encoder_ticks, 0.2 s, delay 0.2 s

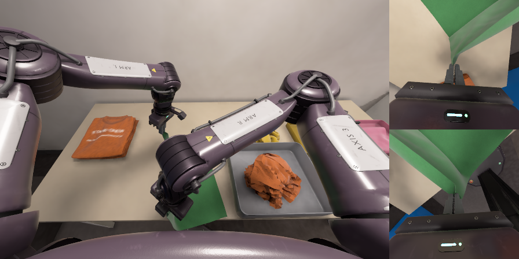R joints 95 4 -96 126 -70 -5 67, 227 75 225, -3 24 -97, -58 -79 -18, 2. L joints 111 14 -128 80 -73 23 32, 539 142 223, -4 20 -98, -87 48 14, 2. Torso joints 811. Base. Head 0 50. Camera 132 -15 721, 64 1 -77, 0 -100 -1
3125,2098,954,3486,1248,1987,2808,2,3314,2206,592,2964,1220,2306,2411,2,811,0,0,2048,2049,2618

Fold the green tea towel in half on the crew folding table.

3117,2034,961,3421,1261,1982,2797,0,3329,2264,573,2991,1222,2295,2371,0,811,0,0,2048,2048,2618
